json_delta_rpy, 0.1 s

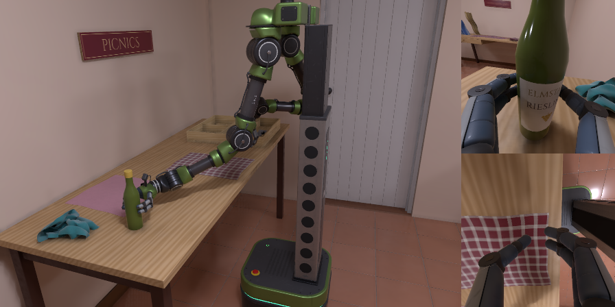R 263 -129 102, 0 0 -100, -100 1 0, 21, tips 0 -20 145, 12 18 146, -12 18 147. L 476 687 89, -8 99 -9, 100 8 0, 48, tips 0 32 145, 12 -32 146, -12 -33 146. Base. Camera -307 1659 726, 33 -88 -34, -94 -34 -3

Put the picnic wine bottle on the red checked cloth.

{"right": {"position": {"x": 0.3, "y": 0.4, "z": 0.0}}, "left": {"position": {"x": 0.3, "y": -0.9, "z": 4.0}, "grip": 0.26}}
